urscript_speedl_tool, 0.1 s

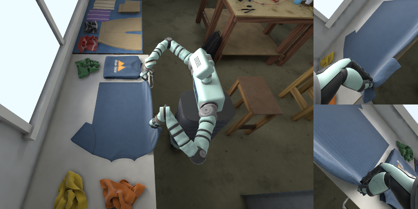R -28 1060 917, 32 95 2, -95 32 -7, 0, tips 13 29 105, 18 40 105, 4 42 106. L 59 975 439, 31 95 2, 95 -31 6, 0, tips 11 -30 105, 18 -38 104, 3 -39 105. Base. Camera 1932, 5 85 53, 100 -6 0

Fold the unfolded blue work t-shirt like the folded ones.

speedl(in_tool([0.003, 0.028, -0.021, 0.13, -0.01, 0.00]), a=5) # right
rq_move(255) # right
set_thumb([0.000, 0.000, 0.000]) # right
set_index([0.000, 0.000, 0.000]) # right
set_middle([0.000, 0.000, 0.000]) # right
speedl(in_tool([-0.001, -0.082, -0.071, -0.02, 0.01, 0.00]), a=5) # left
rq_move(255) # left
set_thumb([0.000, 0.000, 0.000]) # left
set_index([0.000, 0.000, 0.000]) # left
set_middle([0.000, 0.000, 0.000]) # left
set_base([0.000, 0.000, 0.00])
